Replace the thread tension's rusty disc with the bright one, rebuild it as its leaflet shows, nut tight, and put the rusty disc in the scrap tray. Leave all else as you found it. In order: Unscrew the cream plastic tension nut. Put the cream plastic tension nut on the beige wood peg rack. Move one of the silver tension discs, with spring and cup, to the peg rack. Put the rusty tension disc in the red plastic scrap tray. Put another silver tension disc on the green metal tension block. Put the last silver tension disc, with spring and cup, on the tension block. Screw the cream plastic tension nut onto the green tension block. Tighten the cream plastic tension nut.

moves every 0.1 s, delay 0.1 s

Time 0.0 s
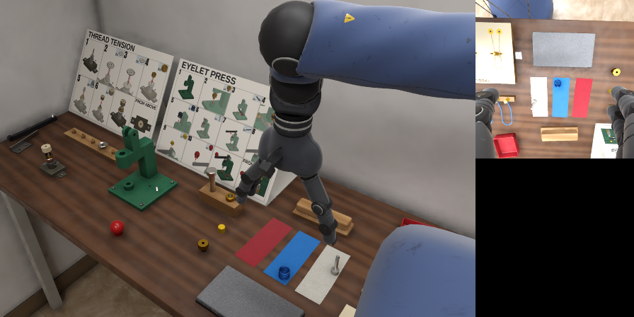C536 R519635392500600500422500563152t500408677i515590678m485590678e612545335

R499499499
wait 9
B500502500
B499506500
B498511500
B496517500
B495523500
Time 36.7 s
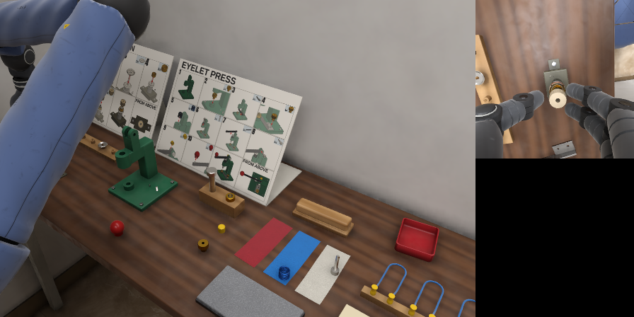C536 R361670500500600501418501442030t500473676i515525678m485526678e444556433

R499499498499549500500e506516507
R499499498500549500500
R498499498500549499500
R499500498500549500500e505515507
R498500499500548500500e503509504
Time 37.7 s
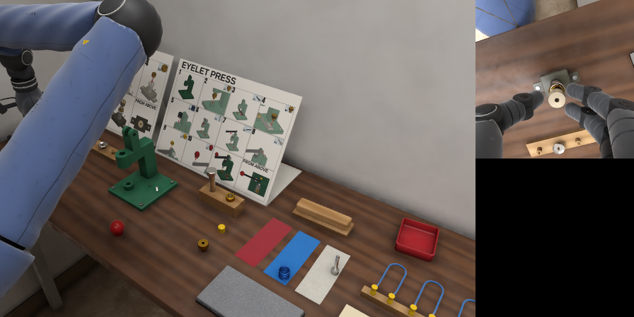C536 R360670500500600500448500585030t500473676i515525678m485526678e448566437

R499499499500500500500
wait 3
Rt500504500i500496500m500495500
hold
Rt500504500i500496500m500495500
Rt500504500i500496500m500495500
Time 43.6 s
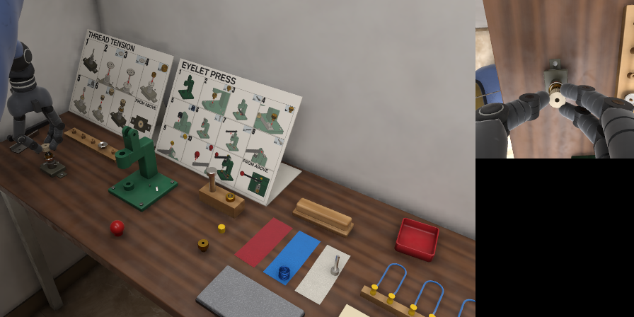C536 R359670500500600500569500572013t500481676i515517677m485517678e411523416

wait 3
Rt500510496i500495498
R498498501t500505498i500498499m500496498
Rt500499500i500501500m500501500
Rt500498500i500502500m500502500
Rt500497500i500503500m500503500
Rt500497500i500504500m500504500
R499499500t500494500i500506500m500507500
Rm500507499
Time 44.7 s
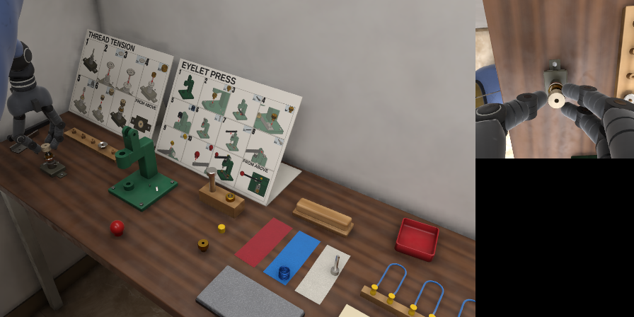C536 R359670500500600500569500572020t500478676i515520677m485521679e411523416

Ri500504500m500505499
Rt500499500i500502501m500501500
R499499500500501500500
R499499500500509500500
R499499500500520500500
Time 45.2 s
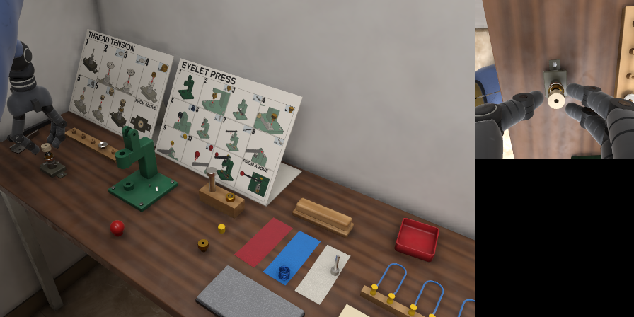C536 R359670501500600500570500572031t500473676i515525678m485527678e411523416

R499499500500534500500
R500499501500545500500
R500499501500552500500
R500500500500553500500e521517512
R500500500500554500500
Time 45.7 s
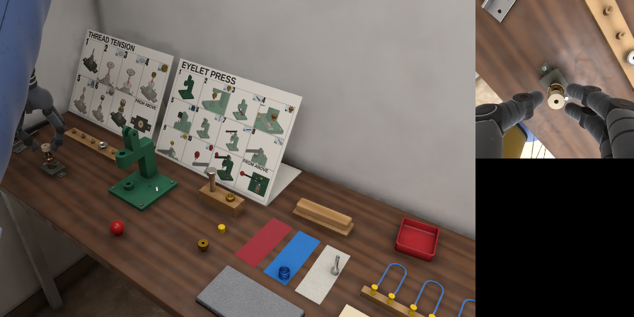C536 R359670501499600500599501514031t500473677i515525678m485526678e420529420

R499499501500554499500
R500500501500553499500
R500500501500553499500e516519511
R501499500500553500500
R500499500500552500500
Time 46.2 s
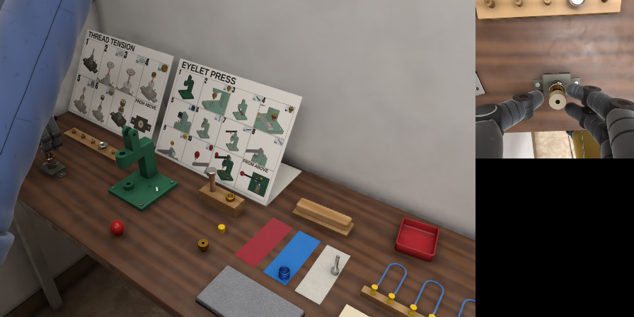C536 R360670502500600500566501425031t500473677i515525678m485526678e431539426

R501500499500551500500e514519509
R500500498500551499500
R500499498500551499500
R500499498500551500500
R501499499500551500500e512518508
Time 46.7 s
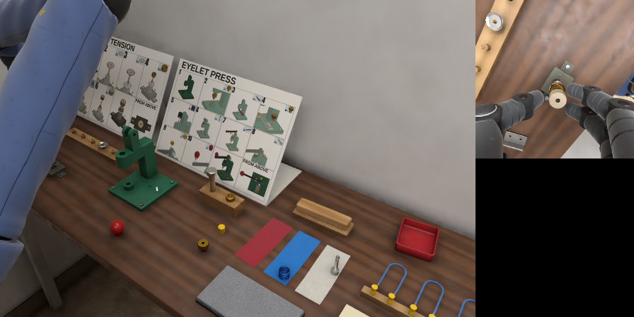C536 R361670501500600501477501403031t500473677i515525678m485526678e439549431

R501499499500551500500
R499500498500551500500
R499500499500551500500e508517508
R499500499499551500500
R498499498499550500500
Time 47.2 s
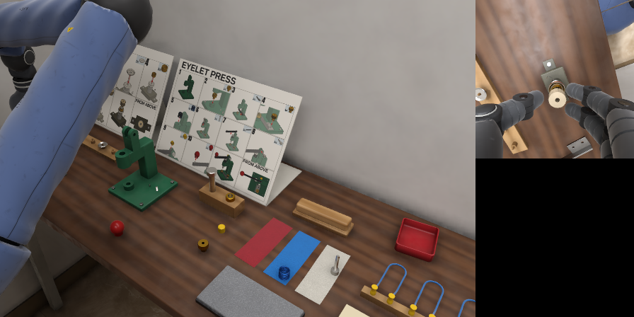C536 R361670501500600501408500462031t500473677i515525678m485526678e445558434

R498500498500549500500
R498499499500549499500e504514506
R498499499500548500500
R498499499500547500500e500503501
R498500499500546500500e497495499
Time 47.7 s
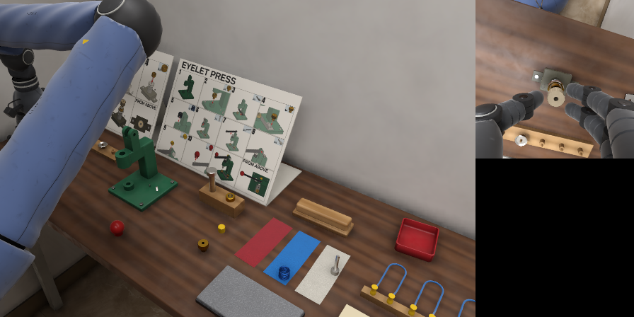C536 R360670500500600500413500550031t500473677i515525678m485526678e448566438

R497499499500537500500
R498500499500519500500
R500500500
hold
hold
